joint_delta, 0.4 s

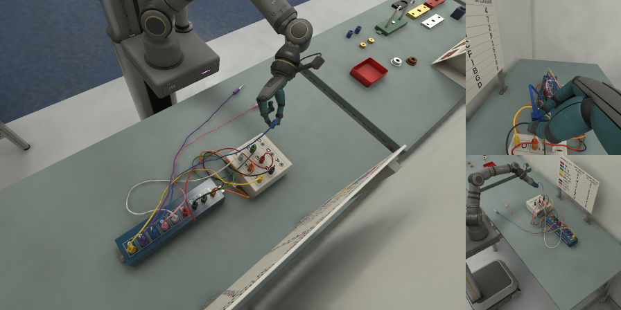R joints -54 41 -52 78 -26 61 143, 605 22 254, 66 -19 -73, -24 -97 3, 2, tips 13 30 104, 13 49 105, 6 38 52. Torso joints 579. Base. Camera 804 -329 747, -33 36 -87, 62 78 10

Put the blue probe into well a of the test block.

R497661483464445365613498t501516494i503483493m500500500 B500500500
